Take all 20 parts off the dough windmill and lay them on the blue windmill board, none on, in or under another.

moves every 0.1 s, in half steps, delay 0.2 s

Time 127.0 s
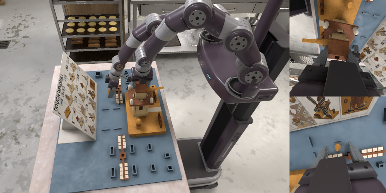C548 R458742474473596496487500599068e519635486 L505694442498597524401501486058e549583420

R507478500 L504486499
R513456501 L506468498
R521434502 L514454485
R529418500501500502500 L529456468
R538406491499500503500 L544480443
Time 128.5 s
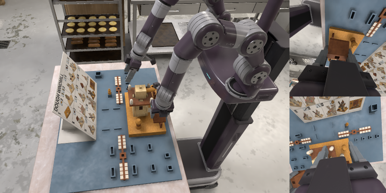C548 R487693459463593495487500599068e543584479 L529710406498597526401501487058e552586397

R586472448499500503500 L529594461
R578494451499500503500 L521594471
R564512456498500504500 L514586481
R534524472499500503500e514520481 L506564491
R508526487 L503540498
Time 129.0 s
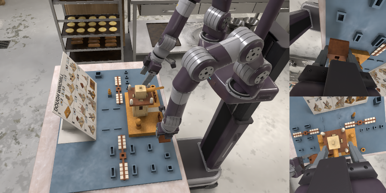C548 R508686445458591495487500599068e563578476 L537735395498596527401502486058e550609385

R499518498 L501518502
R501506502
L502498503
hold
hold
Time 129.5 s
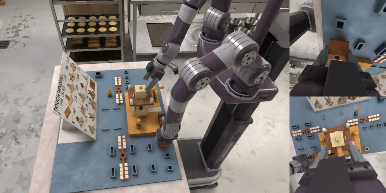C548 R510690442458591495487500599068e565582473 L537743394498597526401502486058e549618384

hold
hold
R501498504 L502498503
L502498503
hold
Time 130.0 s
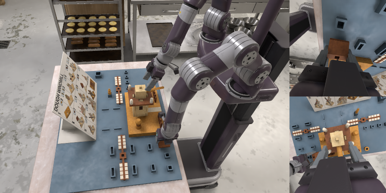C548 R510690442458590495487500599068e565582473 L537743395498597526401502486058e549618384

hold
hold
R496510501498500501500 L504506502
R488522501 L504514502
R480542499498500501500 L504518502
R474554498 L501518502
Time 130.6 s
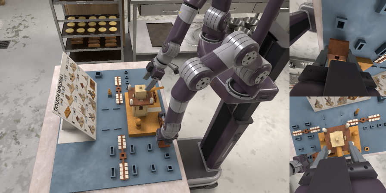C548 R510691442457590494487500599068e564583473 L538744395498597526401502486058e549619384

R480546499 L501514502
R488528501 L500508500
R497510502
hold
hold
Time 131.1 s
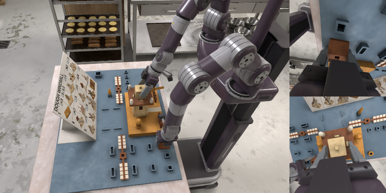C548 R504702441457590494487500599068e559593470 L538748395498597526401502486058e549623384

hold
hold
hold
R502498499
hold
hold
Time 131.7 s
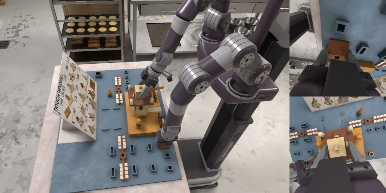C548 R504703442457590494487501599068e559594470 L538748395498597526401501486058e549623384

R503498501
hold
hold
L501498502500500500500
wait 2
L503498501
R502498503500500500474 L503498501500500500514
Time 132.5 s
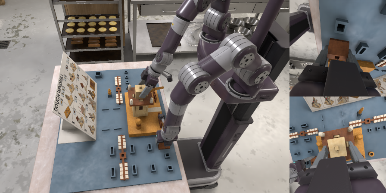C548 R504703441457590494487501599068e559594470 L537748395498597526401501486058e549623384

hold
hold
hold
hold
hold
hold
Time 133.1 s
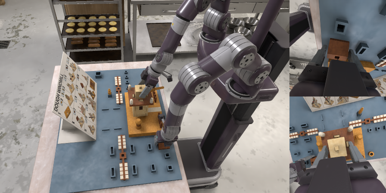C548 R504703441457590494487500599068e559594470 L538748395498597526401501486072e549623384

hold
hold
R503486501 L503490501
R503470501 L503478498
R503452501 L504460492
